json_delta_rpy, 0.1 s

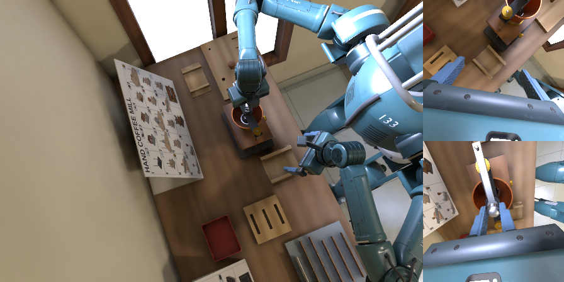R 392 -183 238, 0 0 -100, -100 0 0, 24. L 317 17 238, 28 -41 -87, -82 -58 0, 110. Base. Camera 576 215 1241, -3 -31 -95, -93 37 -9

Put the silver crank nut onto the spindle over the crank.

{"right": {"position": {"x": 0.1, "y": 0.0, "z": -0.5}, "grip": 0.16}}
